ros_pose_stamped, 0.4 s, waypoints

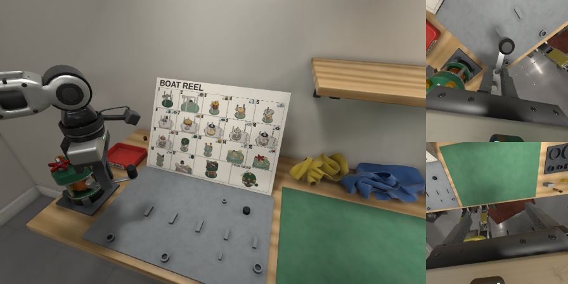R 370 -330 362, 0 0 -100, 0 -100 0, 110. L 387 320 151, 0 0 -100, -86 -50 0, 17. Base. Head 13 36. Camera 125 20 483, 79 18 -58, 23 -97 0
right_pose: {position: {x: 0.3697, y: -0.3302, z: 0.3624}, orientation: {x: -1.000, y: 0.000, z: 0.000, w: 0.001}}
right_gripper: {position: 0.1100}
left_pose: {position: {x: 0.3873, y: 0.3205, z: 0.1510}, orientation: {x: 0.867, y: -0.498, z: 0.001, w: 0.002}}
left_gripper: {position: 0.0170}
base: {forward: 0.0000, left: 0.0000, turn_left: 0.000}
head: {pan: 0.229, tilt: 0.621}

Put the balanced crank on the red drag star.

right_pose: {position: {x: 0.3699, y: -0.3301, z: 0.3627}, orientation: {x: -1.000, y: 0.000, z: 0.000, w: 0.000}}
left_pose: {position: {x: 0.4075, y: 0.4336, z: 0.1937}, orientation: {x: 0.737, y: -0.676, z: 0.000, w: -0.001}}
left_gripper: {position: 0.0001}
base: {forward: -0.0001, left: 0.0000, turn_left: 0.000}
